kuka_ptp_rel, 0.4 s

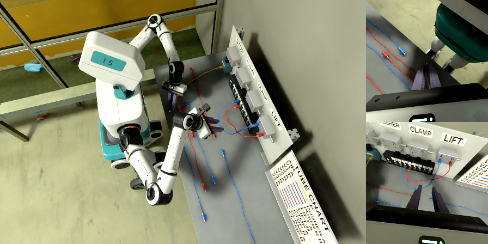R joints 137 68 -93 118 -83 87 43, 465 -278 1102, 66 10 -75, 16 -99 0, 34. L joints 115 27 -100 116 -50 65 -50, 282 -15 906, -27 -33 -90, -77 63 0, 14. Torso joints 230. Base. Camera 226 -708 2109, 8 44 -90, 97 -24 -3

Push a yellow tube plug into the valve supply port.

R: PTP_REL {A1 -0.05, A2 0.06, A3 -0.04, A4 0.17, A5 -0.08, A6 -0.07, A7 0.09}
L: PTP_REL {A1 2.51, A2 4.79, A3 -3.54, A4 -0.93, A5 -0.87, A6 -4.42, A7 8.55}
L: GRIP(0.0)
SET_torso({t1 1.0})
